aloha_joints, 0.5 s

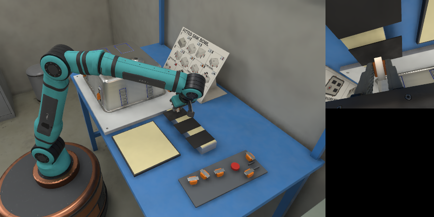R joints 53 17 83 25 98 -127, 559 -506 68, 15 49 -86, -96 29 0, 23. Base. Camera -126 -1105 794, 55 56 -63, 71 -70 0
[0.925, 0.305, 1.457, 0.436, 1.703, -2.214, 0.21, 0.000, 0.000, 0.000]

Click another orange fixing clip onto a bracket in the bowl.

[0.879, 0.232, 1.677, 0.750, 1.823, -2.227, 0.00, 0.000, 0.000, 0.000]
